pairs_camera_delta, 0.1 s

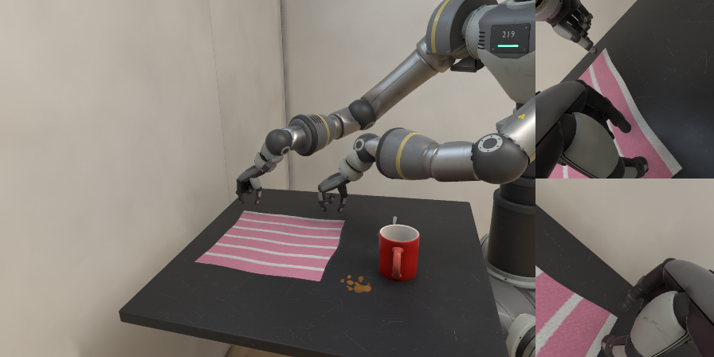R -53 65 1211, 7 94 34, -93 -6 37, 17, tips 12 19 104, 13 60 106, 5 36 63, -8 34 56, -18 33 50. L 174 81 1119, 7 94 33, 93 6 -37, 17, tips 12 -18 104, 13 -60 105, 5 -36 62, -8 -34 56, -18 -33 50. Camera 505, -6 -94 -33

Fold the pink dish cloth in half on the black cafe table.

R: position x=+3 y=+20 z=+7 rotation rx=-0.4 ry=-0.1 rz=+0.5 grip=+1 thumb thumb_x=+0 thumb_y=+0 thumb_z=+0 index index_x=+0 index_y=+0 index_z=+0 middle middle_x=+0 middle_y=+0 middle_z=+0 ring ring_x=+0 ring_y=+0 ring_z=+0 little little_x=+0 little_y=+0 little_z=+0 | L: position x=+1 y=+21 z=+8 rotation rx=+0.4 ry=-0.2 rz=+0.4 grip=+1 thumb thumb_x=+0 thumb_y=+0 thumb_z=+0 index index_x=+0 index_y=-1 index_z=+0 middle middle_x=+0 middle_y=-1 middle_z=+0 ring ring_x=-1 ring_y=+0 ring_z=+0 little little_x=+0 little_y=+0 little_z=+0
